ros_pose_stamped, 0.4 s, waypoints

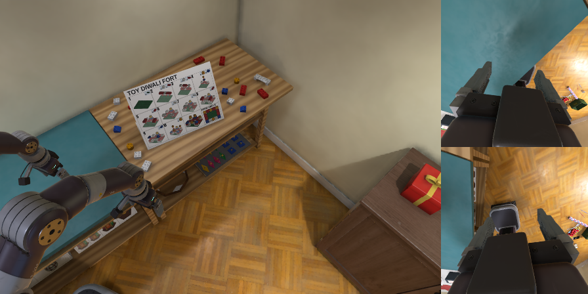R 516 -224 240, 0 0 -100, 0 -100 0, 94. L 498 155 209, 0 0 -100, 0 -100 0, 94. Base. Camera 281 -591 1148, 51 21 -83, 38 -92 0
right_pose: {position: {x: 0.5159, y: -0.2242, z: 0.2398}, orientation: {x: -1.000, y: 0.000, z: 0.001, w: 0.000}}
right_gripper: {position: 0.0940}
left_pose: {position: {x: 0.4981, y: 0.1550, z: 0.2086}, orientation: {x: -1.000, y: 0.000, z: 0.001, w: 0.000}}
left_gripper: {position: 0.0940}
base: {forward: 0.0000, left: 0.0000, turn_left: 0.000}

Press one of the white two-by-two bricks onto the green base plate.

right_pose: {position: {x: 0.5161, y: -0.2244, z: 0.2395}, orientation: {x: -1.000, y: 0.000, z: 0.000, w: 0.000}}
left_pose: {position: {x: 0.4983, y: 0.1548, z: 0.2083}, orientation: {x: -1.000, y: 0.000, z: 0.000, w: 0.000}}
base: {forward: 0.1096, left: -0.0574, turn_left: 0.002}
